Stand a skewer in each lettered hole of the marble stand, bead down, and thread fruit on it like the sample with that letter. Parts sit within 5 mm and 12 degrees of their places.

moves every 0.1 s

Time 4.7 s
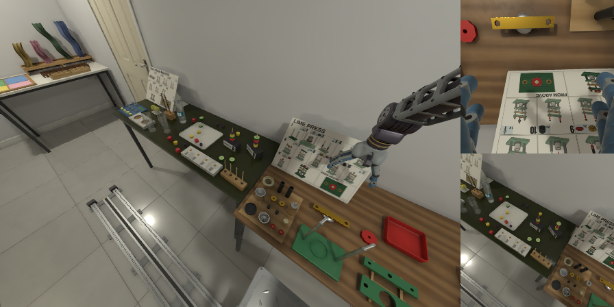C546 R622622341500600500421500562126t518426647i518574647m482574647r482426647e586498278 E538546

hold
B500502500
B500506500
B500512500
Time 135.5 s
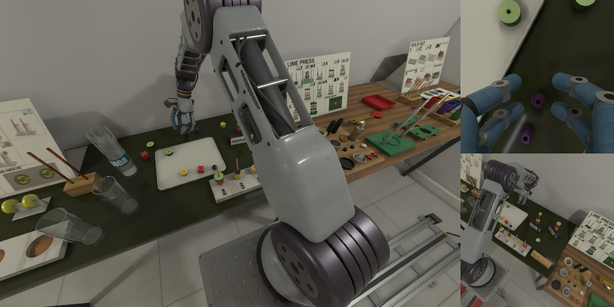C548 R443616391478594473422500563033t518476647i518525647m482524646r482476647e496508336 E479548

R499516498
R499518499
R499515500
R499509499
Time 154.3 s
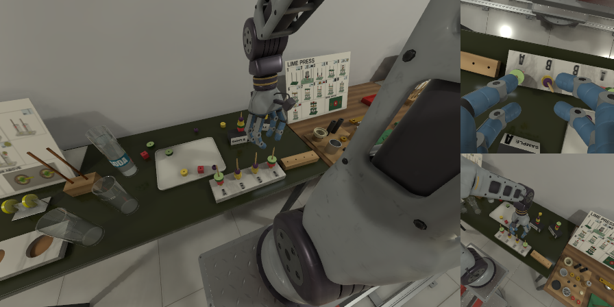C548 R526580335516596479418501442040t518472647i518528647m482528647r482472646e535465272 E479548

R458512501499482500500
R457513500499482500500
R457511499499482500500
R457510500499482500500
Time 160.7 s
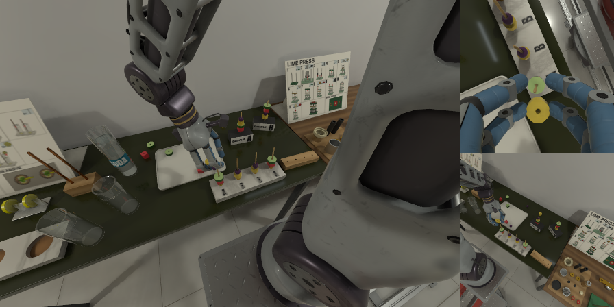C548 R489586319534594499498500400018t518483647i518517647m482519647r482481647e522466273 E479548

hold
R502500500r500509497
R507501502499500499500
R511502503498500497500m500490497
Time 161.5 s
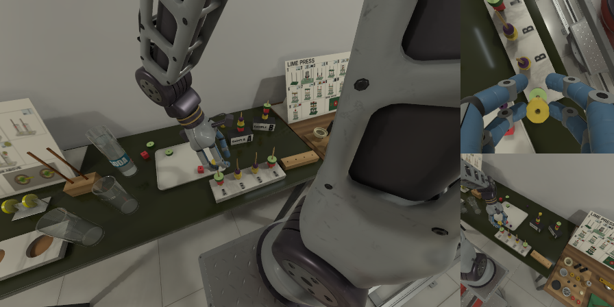C548 R493588320538592496497497400018t518483647i518517647m482519647r482481647e521467276 E479548

R502515500m500489496
R502522499500500499500
R502528499r500511497
R502528499
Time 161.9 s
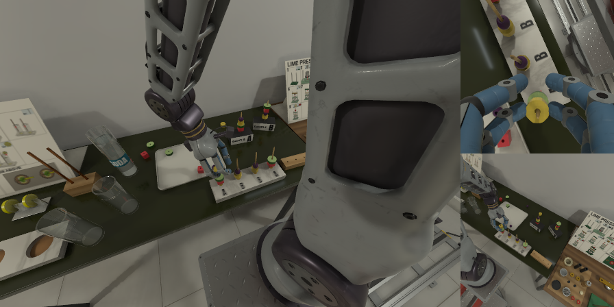C548 R494599320539592496497497400018t518483647i518517647m482518647r482481647e515468281 E479548

R502521499m500489496
R500512500
Rr500512497
R500501500m500488496
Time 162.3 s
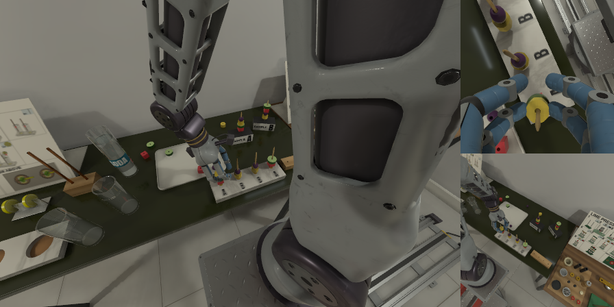C548 R494603320539592496497497400018t518483647i518517647m482519647r482481647e512470284 E479548

hold
Rr500512496
Rt500498500i500502500m500490497r500510496
Rt500494500i500506500m500494497r500506496
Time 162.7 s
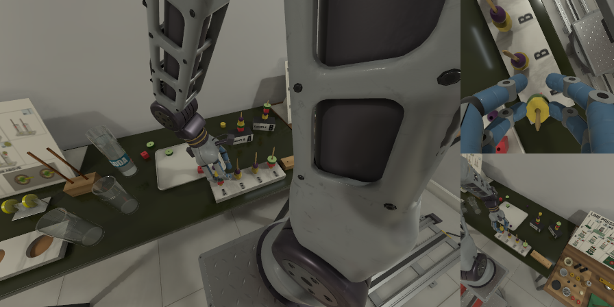C548 R494603320539592496497497400021t518482647i518518647m482519647r482481647e512470284 E479548

Rt500494500i500506500m500496497r500504496
Ri500505500m500496497r500503497
Rm500497498r500502498
Rm500498499r500501499
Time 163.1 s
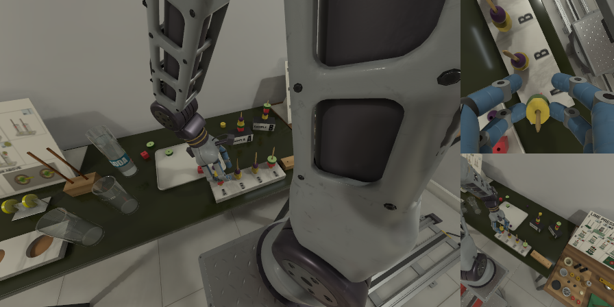C548 R494603320539592496497497400031t518477647i518524647m482520645r482481645e512470284 E479548

hold
Rm500499500r500501500
Rm500500499r500499501
Rm500501500
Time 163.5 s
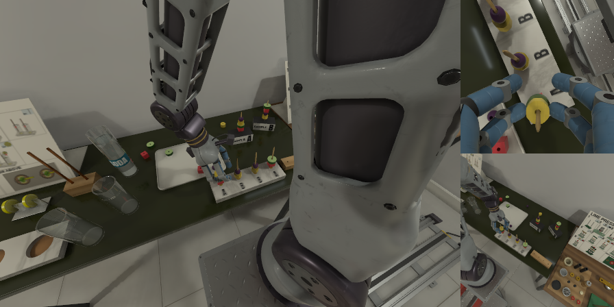C548 R494603320539592496497497400032t518477647i518524647m482520645r482479645e512470284 E479548

Rm500501500r500498501
Rm500502501r500497501
Rm500503501
hold
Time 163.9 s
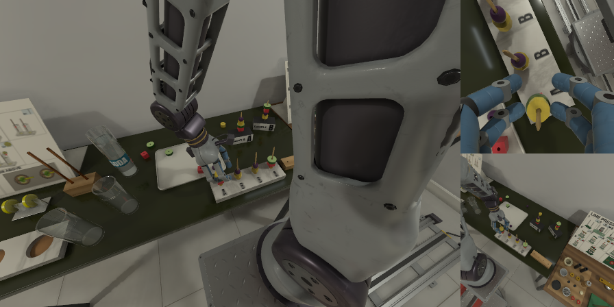C548 R494603320539592496497497400032t518477647i518524647m482523646r482477646e512470284 E479548

Rm500502501
hold
R500498500500500501500
R501492499502500504500
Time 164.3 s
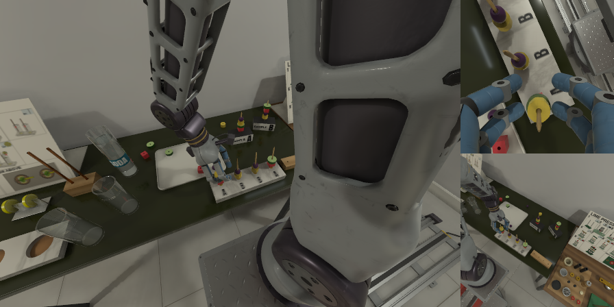C548 R494602320538592496497497400032t518476647i518524647m482524647r482477647e512470284 E479548

R501483499503500505500
R501470500502500503500
R500462501501500501500
R499462500
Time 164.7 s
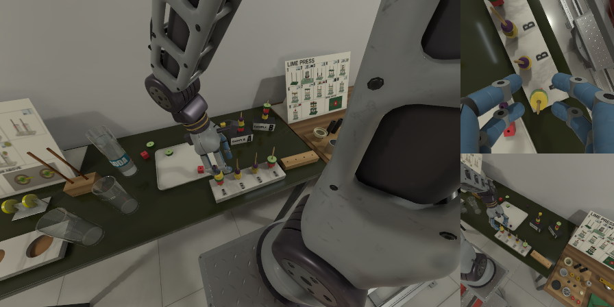C548 R494589320534594499497500400032t518476647i518524647m482524647r482477647e523466275 E479548

R497468502
R493479506500499500500
R488492511500498500500
R482509516499496499500
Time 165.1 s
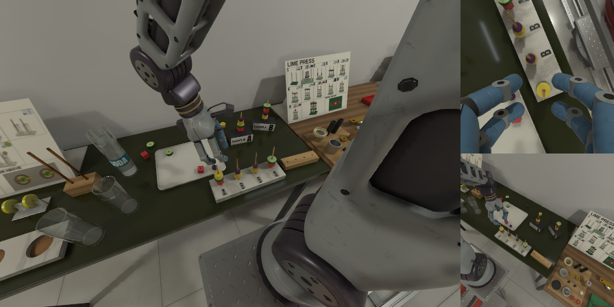C548 R490582324534594500500500400032t518476647i518524647m482524647r482477647e526465272 E479548

R476523522500495499500
R471531527500495500500
R471534527500495501500
R474536523500494500500
